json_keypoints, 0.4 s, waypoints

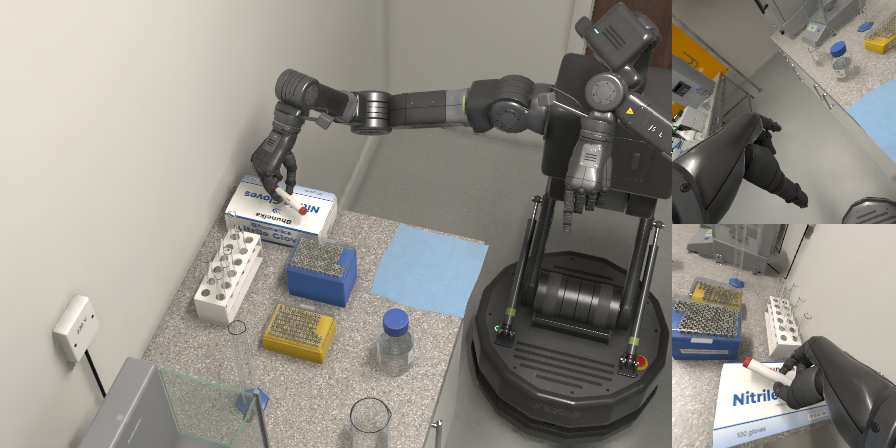R 384 -635 113, 10 19 -98, 87 -49 0, 3, tips 15 35 123, 15 61 125, 6 45 63, -10 42 56, -22 42 51. L 365 -55 241, 0 0 -100, -100 0 0, 72, tips 15 12 123, 15 -106 124, 6 -44 74, -10 -40 66, -21 -39 60. Camera 1657 -26 1650, -61 -24 -76, -32 95 -4
{"right": {"points": [371.6, -657.7, 229.8, 374.0, -629.3, 112.7, 394.0, -640.6, 112.6], "thumb": [15.2, 34.8, 123.5], "index": [15.5, 61.0, 125.1], "middle": [6.5, 44.7, 63.2], "ring": [-10.1, 42.0, 56.1], "little": [-22.0, 41.9, 50.5]}, "left": {"points": [365.6, -54.8, 360.8, 319.5, -54.6, 240.8, 411.4, -54.6, 240.7], "thumb": [15.1, 12.3, 123.0], "index": [15.4, -105.5, 123.8], "middle": [6.0, -43.5, 74.4], "ring": [-9.7, -40.2, 66.4], "little": [-21.0, -38.9, 59.6]}}

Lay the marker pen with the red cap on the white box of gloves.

{"right": {"points": [368.6, -670.3, 202.2, 372.5, -643.9, 84.7, 389.9, -653.9, 84.8], "thumb": [16.8, 49.6, 118.2], "index": [18.4, 46.5, 119.3], "middle": [6.4, 44.3, 63.2], "ring": [-10.5, 41.4, 56.8], "little": [-21.6, 42.0, 50.4]}, "left": {"points": [365.5, -54.5, 360.7, 319.7, -54.5, 240.7, 411.2, -54.4, 240.7], "thumb": [15.0, 12.0, 123.1], "index": [15.6, -105.7, 124.2], "middle": [6.0, -43.5, 74.2], "ring": [-9.7, -40.5, 66.5], "little": [-20.6, -38.8, 59.9]}}
